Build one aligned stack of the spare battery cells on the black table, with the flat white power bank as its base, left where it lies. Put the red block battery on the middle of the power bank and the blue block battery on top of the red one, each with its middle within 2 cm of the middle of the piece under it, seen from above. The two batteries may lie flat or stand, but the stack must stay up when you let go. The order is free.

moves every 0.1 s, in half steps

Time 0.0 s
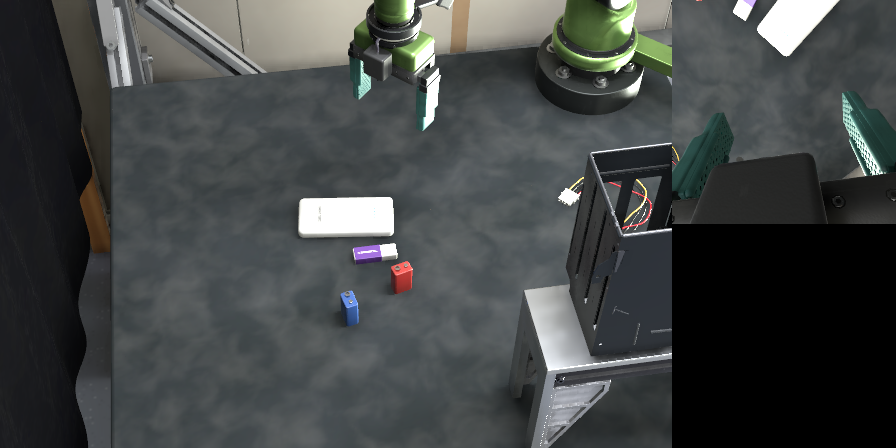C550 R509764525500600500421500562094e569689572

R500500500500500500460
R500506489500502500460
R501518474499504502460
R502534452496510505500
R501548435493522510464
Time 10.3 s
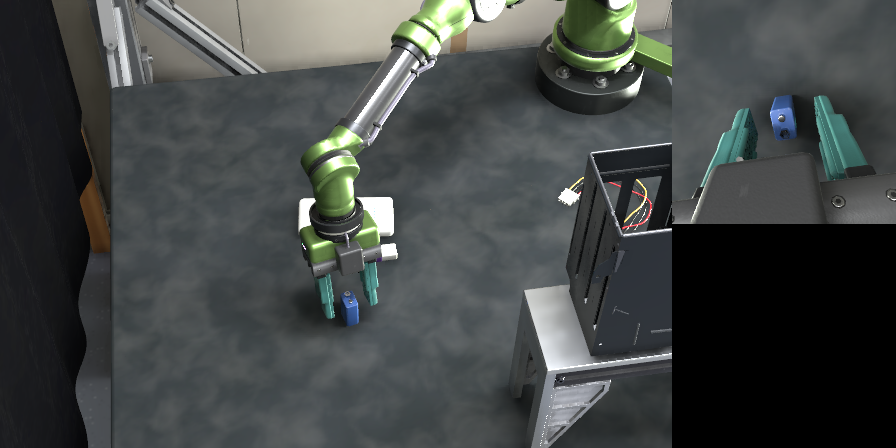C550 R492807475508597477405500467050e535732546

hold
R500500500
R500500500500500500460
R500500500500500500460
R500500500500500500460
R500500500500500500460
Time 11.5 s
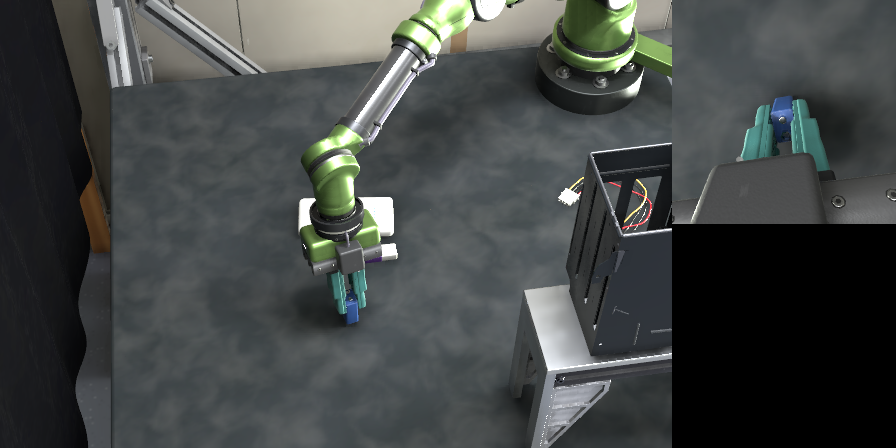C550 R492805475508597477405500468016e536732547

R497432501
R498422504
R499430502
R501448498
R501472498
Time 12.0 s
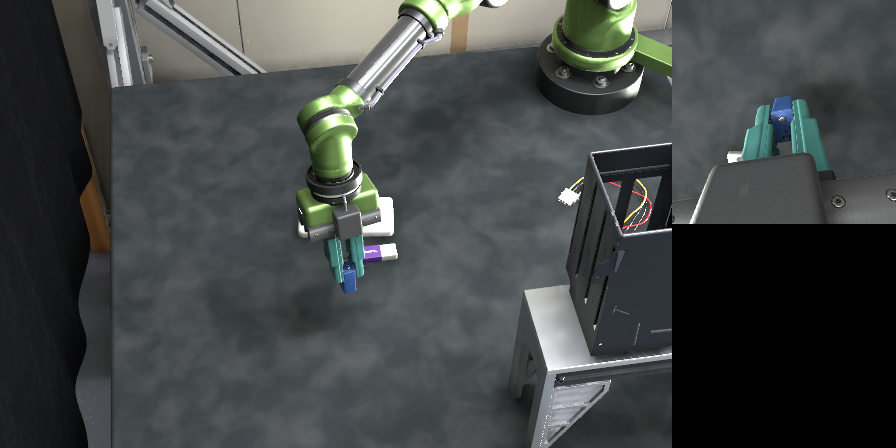C550 R492788475508597476405500468016e538726547

R500490500
hold
hold
R501498518500504500500
R500496535500508500500
R500492555500516500500
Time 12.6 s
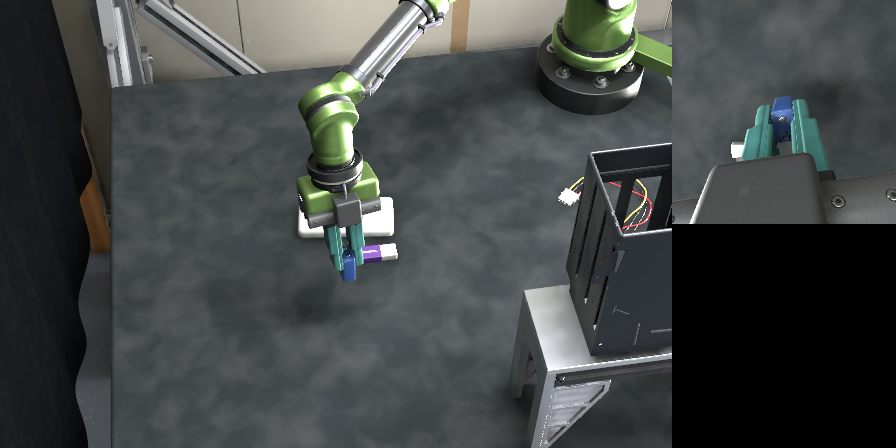C550 R492787480507597476404500471016e539722550

R499492570500524500500
R498490582500532500500
R497488584501534498500
R497488584501534498500
R498490582501534498500
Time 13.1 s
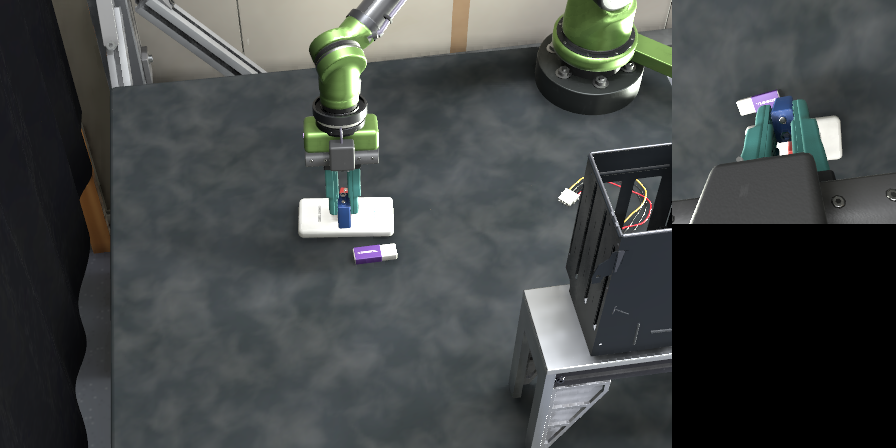C550 R492785501500597475400500501016e544705566

R499494581500530500500
R500500577500526500500
R500512559501516498500
R501522538501506498500
R501524518502502501500
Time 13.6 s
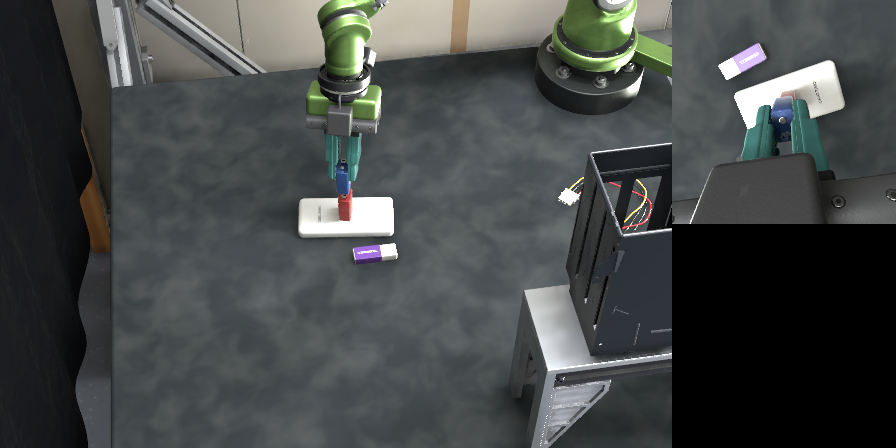C550 R491787517496597475401500517016e549698574

R501520507
hold
hold
hold
R500506500
R498514499
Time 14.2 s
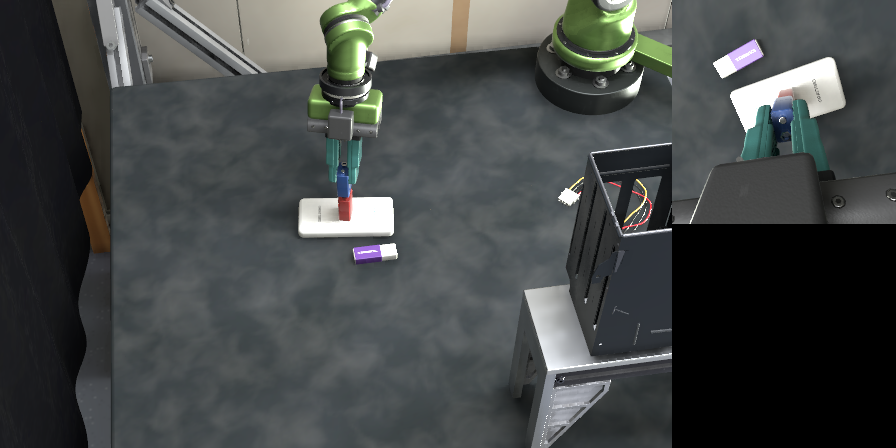C550 R492790517495597476401500517016e549699574

R500514500
R500510500500500500520
hold
hold
hold
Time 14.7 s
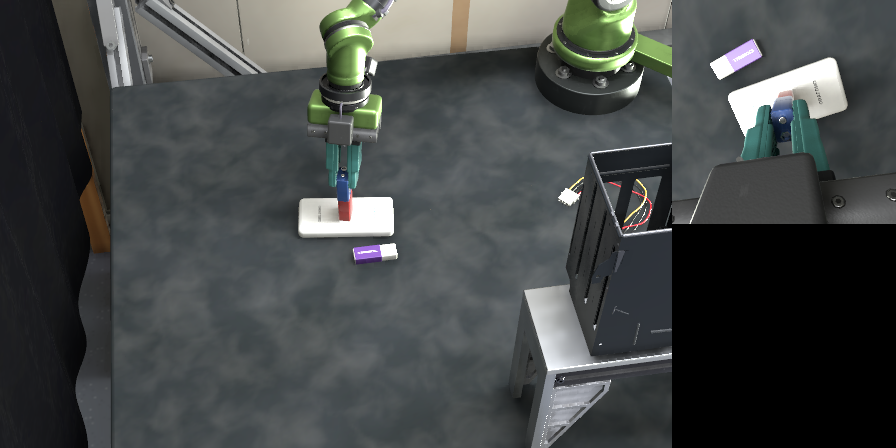C550 R491792517495597476402500517016e548699574

hold
hold
hold
hold
R500484500500500500540
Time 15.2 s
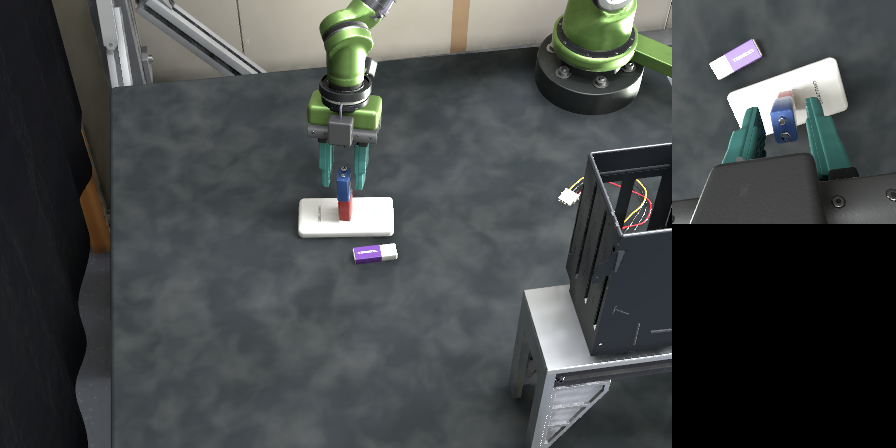C550 R492792517496597476401500517043e548699574

R500464500500500500540
R502440501500500500530
R505424504
R512418512
R519422515
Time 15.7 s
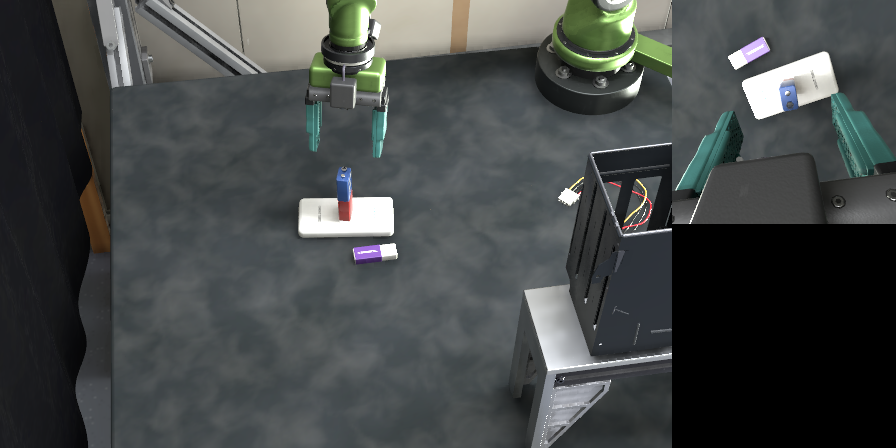C550 R493774519495597476402500517076e554695576

R518440513
R511462509
R505482504
hold
R500500500
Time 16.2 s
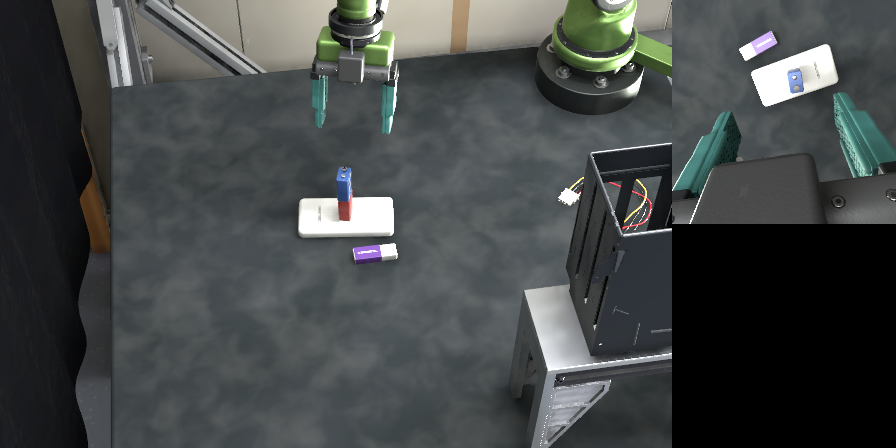C550 R496767520495597476402500517080e559692578

hold
hold
hold
hold
hold
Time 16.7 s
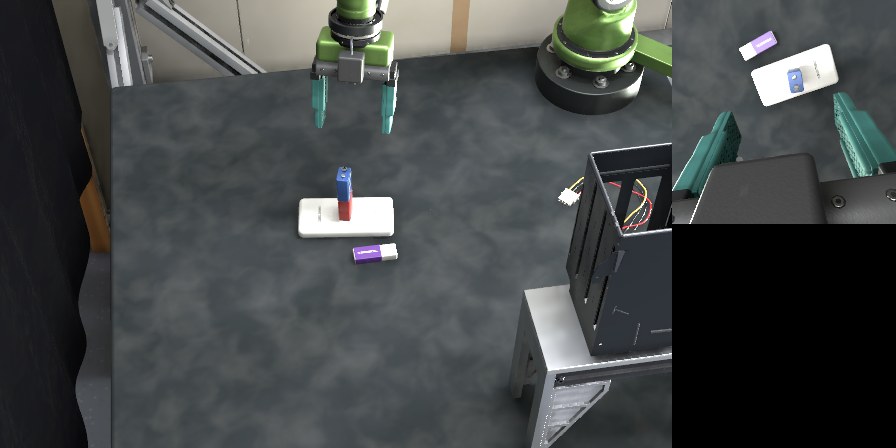C550 R496767520496597476401500517080e559692578

hold
hold
hold
hold
hold
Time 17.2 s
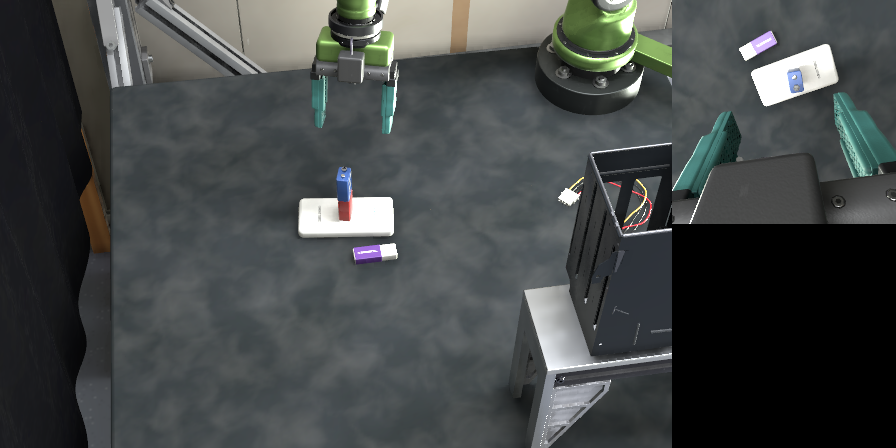C550 R496767520496597476401500517080e559692578

done
